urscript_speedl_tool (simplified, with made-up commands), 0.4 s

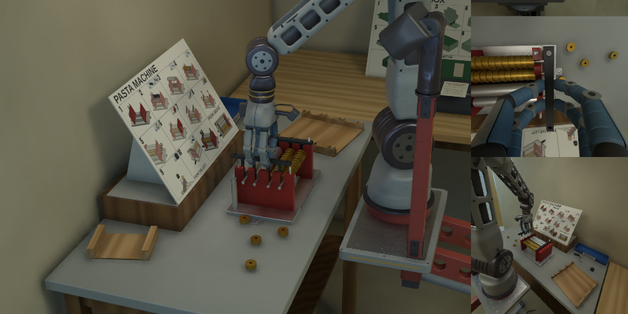R 23 821 1557, -4 100 -6, -35 -7 -93, 9, tips 18 -12 146, 18 13 146, -18 12 145, -18 -12 145. Base. Camera 976, -2 46 89, 100 5 0

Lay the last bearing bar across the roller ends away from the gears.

speedl(in_tool([0.002, -0.003, 0.010, 0.00, 0.00, 0.00]), a=5)
rq_move(255)
set_thumb([0.000, 0.000, 0.000])
set_index([0.000, 0.000, 0.000])
set_middle([0.000, 0.000, 0.000])
set_ring([0.000, 0.000, 0.000])
set_base([0.000, 0.000, 0.000])
